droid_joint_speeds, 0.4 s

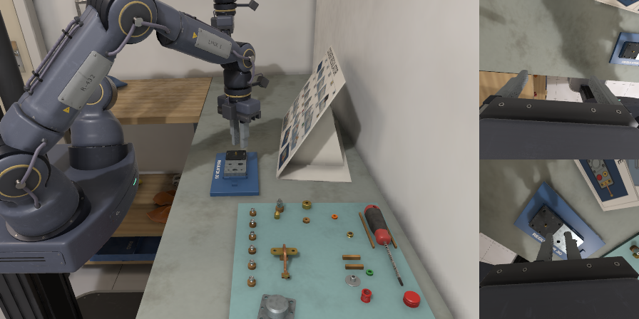R joints -38 56 3 74 -19 65 2, 464 112 938, 0 -1 -100, 74 -67 0, 21. L joints 12 11 -5 80 -18 83 -16, 423 415 1102, 0 0 -100, 0 -100 0, 110. Torso joints 505. Base. Camera 498 -761 1350, -4 88 -47, 100 2 -4

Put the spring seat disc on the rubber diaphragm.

[0.35, -0.20, -0.12, 0.11, 0.01, -0.04, -0.14, 0.81, 0.00, 0.00, 0.00, 0.00, 0.00, 0.00, 0.00, 0.00, 0.000, 0.000, 0.000, 0.000]
